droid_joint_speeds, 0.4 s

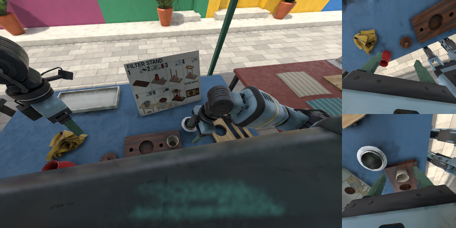R joints 63 47 -62 131 70 -89 -16, 328 -143 129, -1 26 -97, -100 0 1, 75. L joints 118 62 -95 125 -78 98 22, 357 285 271, -10 7 -99, -66 -75 2, 88. Torso joints 485. Base. Camera 126 -12 596, 56 -9 -83, -16 -99 0

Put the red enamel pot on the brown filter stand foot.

[0.00, 0.00, 0.00, 0.00, 0.00, 0.00, 0.00, 0.32, -0.07, 0.19, -0.03, 0.04, -0.02, -0.04, 0.55, 0.20, 0.000, 0.000, 0.000, 0.000]
